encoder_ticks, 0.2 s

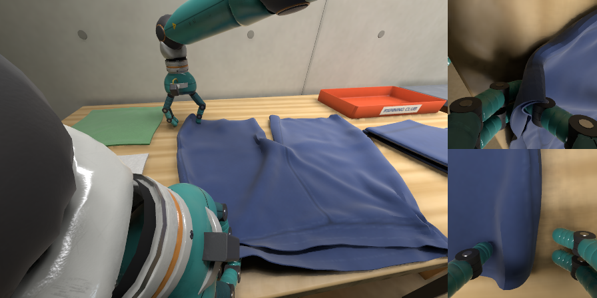R joints 78 38 -75 31 -90 78 140, 611 -331 23, -2 -2 -100, 67 75 -3, 57, tips 0 -38 145, 12 37 146, -12 37 146. L joints 88 21 -98 119 50 -50 -102, 239 -134 34, 4 -47 -88, 62 -69 39, 0, tips 0 7 146, 12 -3 147, -12 -5 147. Torso joints 486. Base. Head -45 35. Camera 170 -62 260, 58 -58 -57, -71 -71 0
2935,2477,1200,2400,1020,2930,3641,57,0,-38,145,12,37,146,-12,37,146,3053,2286,938,3399,2621,1476,888,0,0,7,146,12,-3,147,-12,-5,147,486,0,0,2048,1536,2447

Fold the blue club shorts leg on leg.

2931,2474,1200,2395,1020,2926,3638,57,0,-38,145,12,37,146,-12,37,146,3053,2285,938,3399,2622,1476,888,0,0,-25,124,12,23,131,-12,20,132,486,0,0,2048,1537,2447
